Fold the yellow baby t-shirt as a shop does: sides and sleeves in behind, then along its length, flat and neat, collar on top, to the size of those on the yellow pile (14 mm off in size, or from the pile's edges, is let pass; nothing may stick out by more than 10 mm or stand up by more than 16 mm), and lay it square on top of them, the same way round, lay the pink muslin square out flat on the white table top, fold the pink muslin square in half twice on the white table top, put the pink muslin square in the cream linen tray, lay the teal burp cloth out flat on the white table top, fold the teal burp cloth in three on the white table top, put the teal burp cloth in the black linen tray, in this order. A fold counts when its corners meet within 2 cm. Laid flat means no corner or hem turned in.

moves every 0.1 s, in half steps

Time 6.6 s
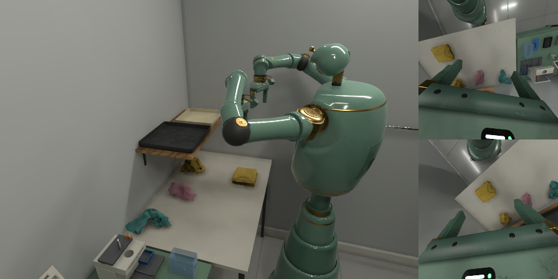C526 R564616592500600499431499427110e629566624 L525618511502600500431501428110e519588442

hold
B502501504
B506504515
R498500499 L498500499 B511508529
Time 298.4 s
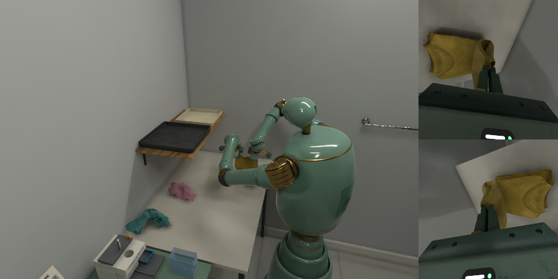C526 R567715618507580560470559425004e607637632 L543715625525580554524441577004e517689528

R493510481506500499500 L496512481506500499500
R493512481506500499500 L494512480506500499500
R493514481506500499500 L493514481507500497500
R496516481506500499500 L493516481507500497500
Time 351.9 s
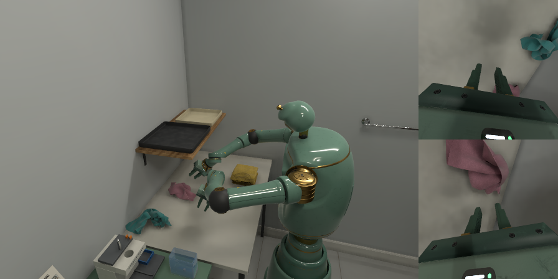C526 R465732597433571521426435481030e564676619 L483731520465593510412463530030e506658445

R487490480
R487494480499502502500
R488492482499502502500
R489494481499502502500e487492487
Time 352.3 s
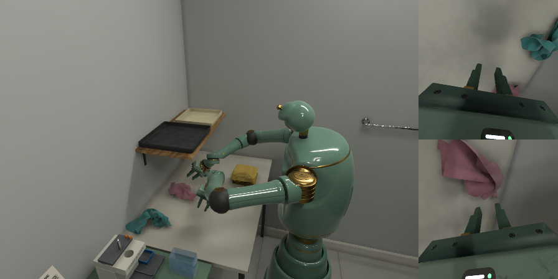C526 R463731593432570521427434483030e561676616 L483731520465593510412463530030e506658445

R491494485
R491494487499500502500
R495496490e493490493
R499498494
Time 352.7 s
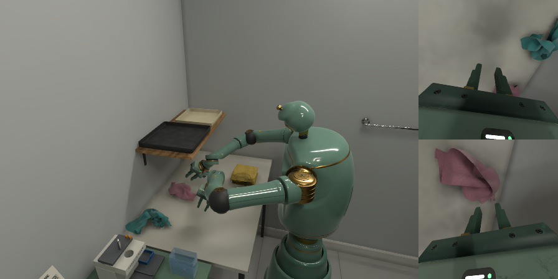C526 R461730590431570520427433483030e559674613 L483731520465593510412463530030e505658445

hold
hold
hold
R497500501496500502500
R496502500492498505500e506500506
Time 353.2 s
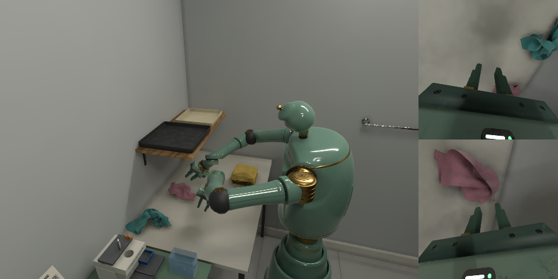C526 R460730590431569519428432485030e559674613 L483731520465593510412463530030e505658445

R494506501488496507500
R493506500487494509500e510504511
R492506502486494507500
R490506501485492509500
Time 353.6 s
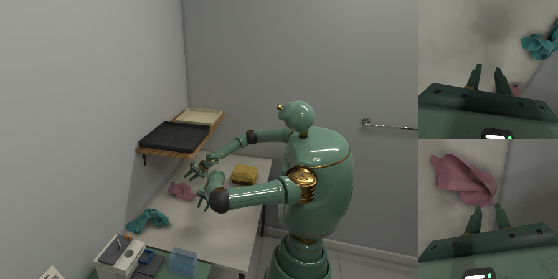C526 R459732590427567511432428488030e561675615 L483731520465593510412463530030e506658445

R490508501482492510500
R490508501482492510500
R488506500482492510500
R488506500484492511500
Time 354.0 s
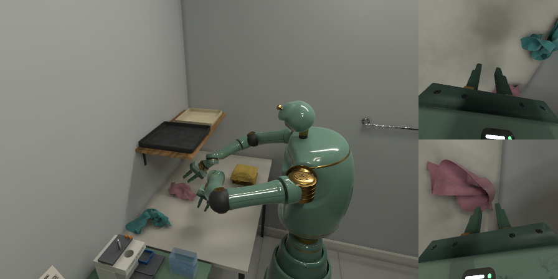C526 R456734590422562497438422495030e563679617 L483731520465593510412463530030e506658445

R490506501484492511500
R492506502482492510500
R492508502483494508500
R493506500485494509500
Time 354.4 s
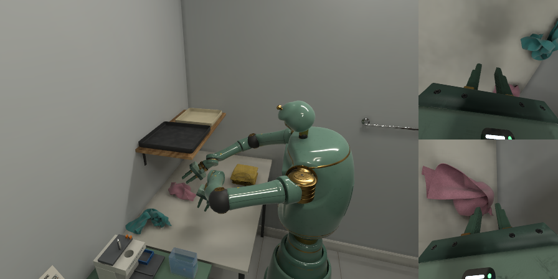C526 R454735590418556485444417502030e565682617 L483731520465593510412463530030e506658445

R494504498486494507500
R494504501488494507500
R494502501491496506500
R496502500492498505500
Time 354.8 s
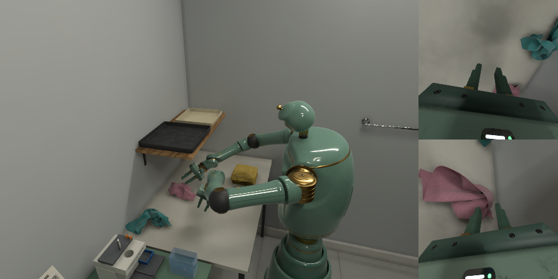C526 R452736591416550478447415507030e564682616 L483731520465593510412463530030e506658445

R497500501
hold
hold
hold
R498500499500498500500e496500495
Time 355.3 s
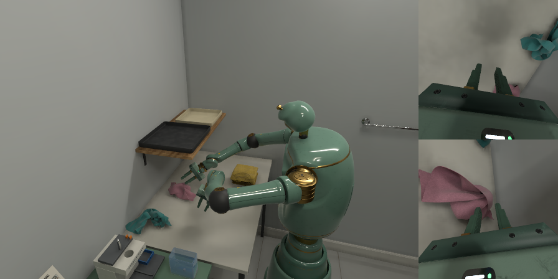C526 R452736591416549477448415508030e564682615 L483731520465593510412463530030e506658445

R494502498
R489502498
R489502498
R489502498500498500500
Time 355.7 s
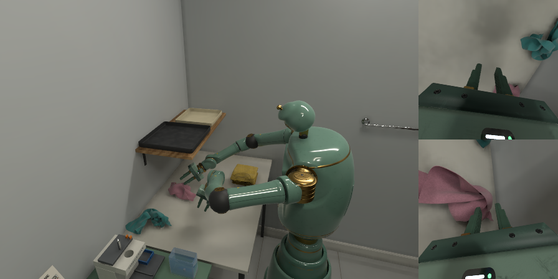C526 R450737590416549477448415507030e562681613 L483731520465593510412463530030e506658445

R488502500
R489502498
R488498497
R488498497
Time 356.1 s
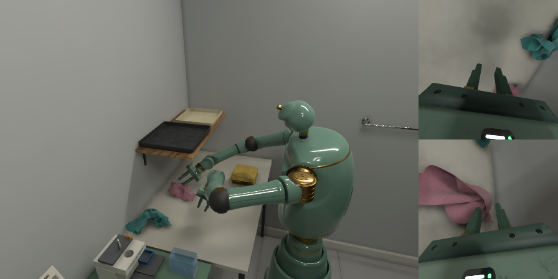C526 R447738590417549476448415507030e560684609 L483731520465593510412463530030e506658445

R488498497
R487500499
R488500497
R491500496
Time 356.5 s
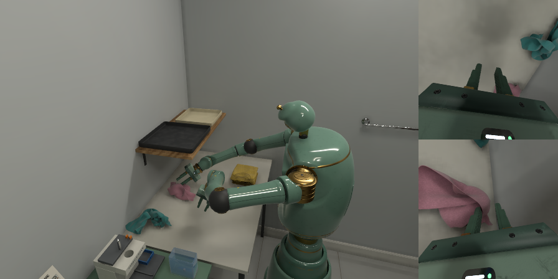C526 R445738589417549476448415507030e558686604 L483731520465593510412463530030e506658445

R491498496
R492498497
R495498497
hold
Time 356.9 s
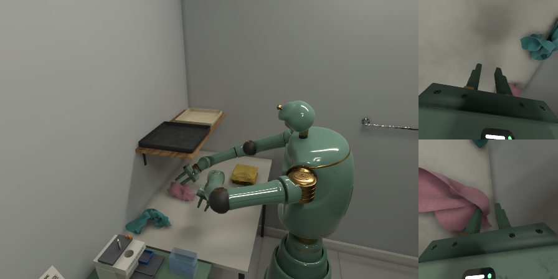C526 R443738589417549476448415507030e557686600 L483731520465593510412463530030e506658445

hold
R500500500
hold
hold
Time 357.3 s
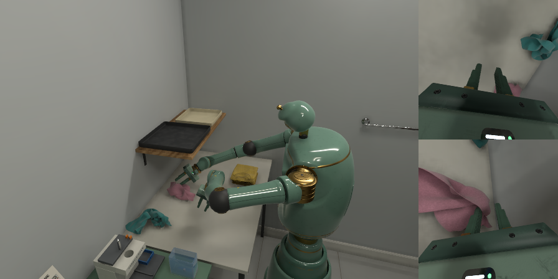C526 R443738589416549476448415507030e557686600 L483731520465593510412463530030e506658445

R503496502
R508494503
R509492504
R512494503
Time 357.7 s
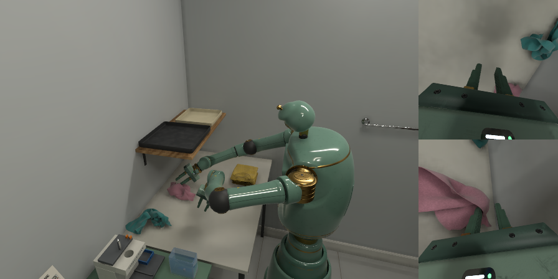C526 R444737589416549476448415507030e558686603 L483731520465593510412463530030e506658445

R513494501
R513496501
R512494500501500503500
R514496500503500507500
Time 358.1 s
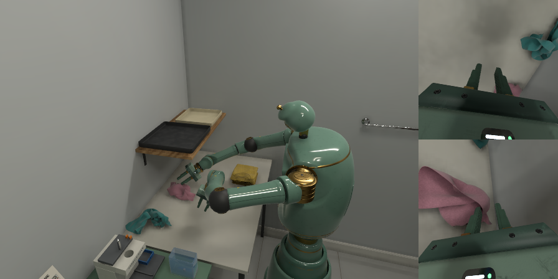C526 R446736590416549476448415507030e560684608 L483731520465593510412463530030e506658445

R518498495503498509500e518506524
R517496496506498513500e529532518
R514494500506500516500
R513492501507500519500
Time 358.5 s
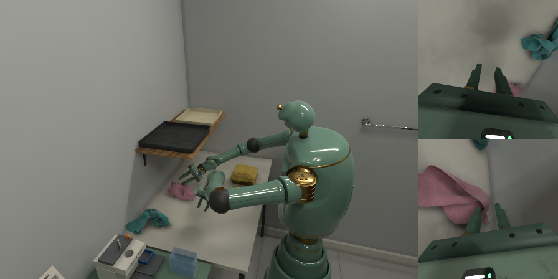C526 R449736589412542477456410503030e565689612 L483731520465593510412463530030e506658445

R512492500507498519500
R512494500508498517500
R510494499507500514500
R507496500504500512500
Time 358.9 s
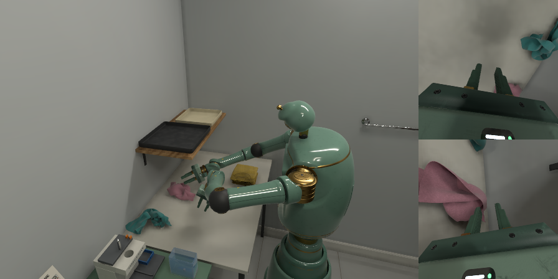C526 R452735590408533479467406498030e571697612 L483731520465593510412463530030e506658445

R504498498
R503500499501500503500
hold
hold
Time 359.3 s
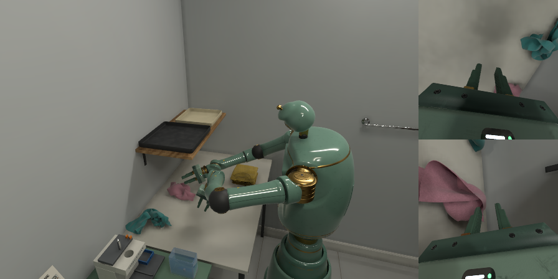C526 R452735589407530479470405497030e572699611 L483731520465593510412463530030e506658445

R499498497502498501500
R499500494502496501500
R497502493502494501500
R495502492502492501500
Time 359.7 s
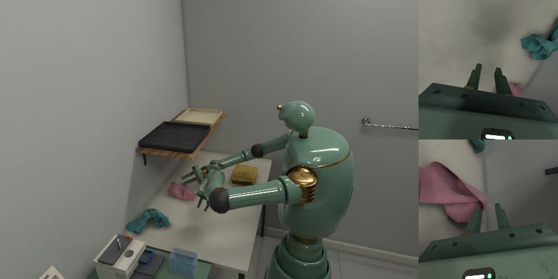C526 R452735588407529477471404495030e571697612 L483731520465593510412463530030e506658445

R495502492503492502500
R497502493503492502500
R497502493502492501500
R496500495
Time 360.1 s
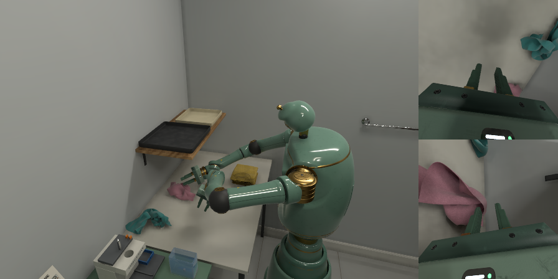C526 R451735587408528472473404492030e566691612 L483731520465593510412463530030e506658445

R494500494
R493500496
R492498497
R492500497
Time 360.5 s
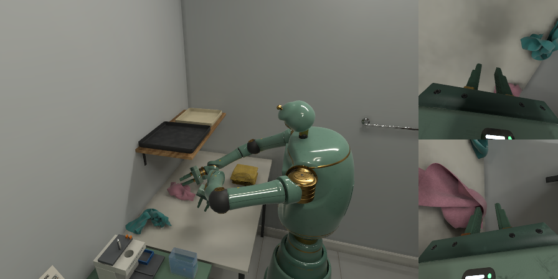C526 R449736586409529471473404492030e564689610 L483731520465593510412463530030e506658445

R492500497
R494500498
hold
R500498500
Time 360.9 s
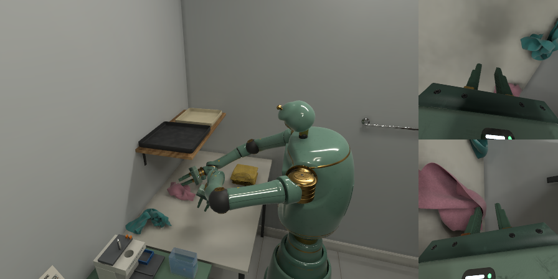C526 R447736586409529471473404492030e562688608 L483731520465593510412463530030e506658445

hold
hold
R500500500
R498500499
R497500498502498501500
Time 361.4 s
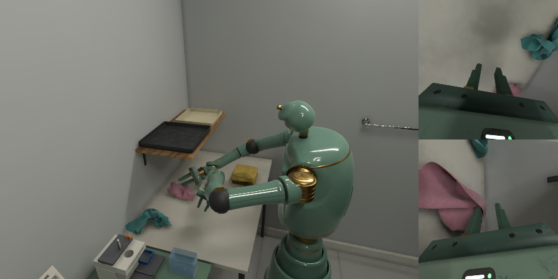C526 R447736586409529471473404492030e562688608 L483731520465593510412463530030e506658445

R495500497
R494500498
R495500497
R495498497
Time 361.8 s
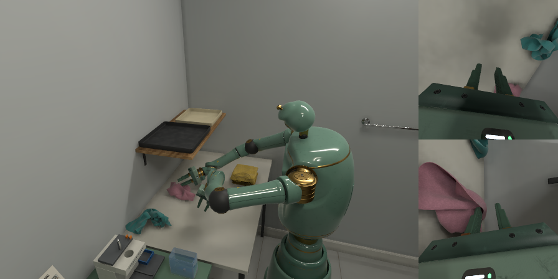C526 R446736585409528471473404491030e560687606 L483731520465593510412463530030e506658445

R495498497
R496498500
R495498497
R495498497
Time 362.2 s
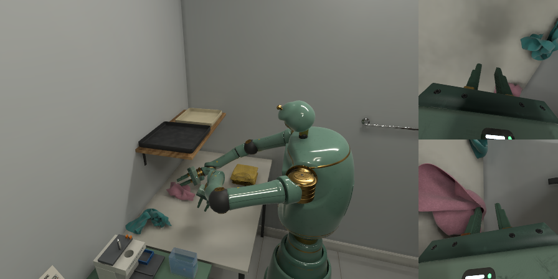C526 R445736585409528470473404491030e559687604 L483731520465593510412463530030e506658445

R496498500
R496498500
R497498498
hold
